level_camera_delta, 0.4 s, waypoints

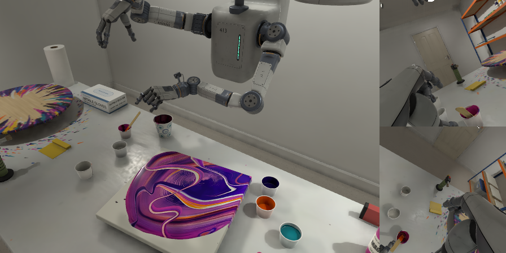R -263 277 988, 0 100 0, -79 0 -61, 96, tips 15 -12 123, 21 106 124, 4 106 125, -13 107 122, -28 104 102. L -198 546 991, -71 69 -16, 57 69 44, 46, tips 15 -5 125, 15 -89 126, 6 -43 74, -10 -40 66, -22 -39 59. Camera 683, -1 55 83, 100 2 0

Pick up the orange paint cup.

R500500500 L559461446510484500501t500501500i500500500m500500500r500500500l500500500
